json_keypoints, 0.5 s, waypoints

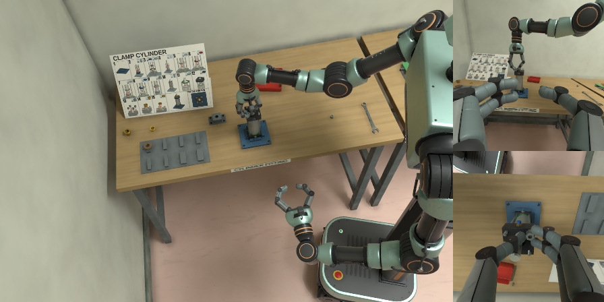R 629 -226 1044, 0 -1 -100, 91 42 0, 8, tips 0 -13 145, 12 12 146, -12 11 147. L 422 94 1080, 37 -92 11, -93 -37 0, 29, tips 0 24 129, 12 -23 131, -12 -23 131. Base. Camera 395 754 2317, 19 -52 -84, -97 -21 -9
{"right": {"points": [628.0, -224.8, 1163.5, 616.1, -231.4, 1043.5, 641.1, -219.8, 1043.6], "thumb": [0.0, -13.1, 145.4], "index": [11.5, 12.1, 146.1], "middle": [-11.5, 11.0, 146.5]}, "left": {"points": [377.6, 205.4, 1067.7, 398.9, 85.4, 1080.5, 444.7, 103.6, 1080.4], "thumb": [0.0, 23.5, 129.2], "index": [11.5, -23.0, 130.6], "middle": [-11.5, -22.7, 130.5]}, "base": [0.0, 0.0, 0.000]}

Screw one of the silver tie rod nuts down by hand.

{"right": {"points": [627.8, -224.4, 1163.8, 617.0, -229.1, 1043.8, 639.6, -221.4, 1043.8], "thumb": [0.0, -13.4, 145.5], "index": [11.5, 5.2, 146.5], "middle": [-11.5, 11.2, 146.5]}, "left": {"points": [377.7, 205.6, 1067.7, 399.0, 85.7, 1080.4, 444.5, 103.8, 1080.4], "thumb": [0.0, 24.2, 129.4], "index": [11.5, -23.2, 130.3], "middle": [-11.5, -22.6, 130.1]}, "base": [0.4, -0.1, 0.000]}
